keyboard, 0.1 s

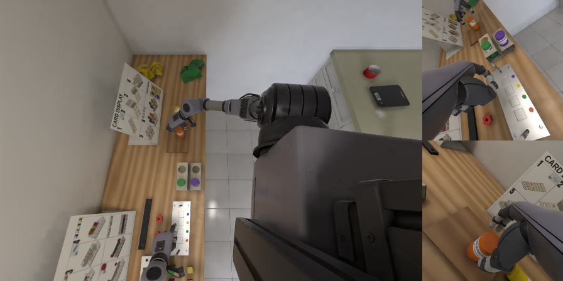R -197 886 387, 0 100 0, -97 0 -25, 64, tips 15 9 124, 24 87 125, 5 88 125, -11 40 66, -27 38 59. L -171 818 -184, 3 98 -21, 12 -21 -97, 0, tips 33 -78 95, 26 -110 121, 5 -40 64, -11 -37 59, -27 -36 54. Base. Camera 1854, 0 94 34, 100 0 0

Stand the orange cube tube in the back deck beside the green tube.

R> f2 x4 thumb 0 5 0 index 0 -2 0 middle 0 -2 0 little 0 1 1
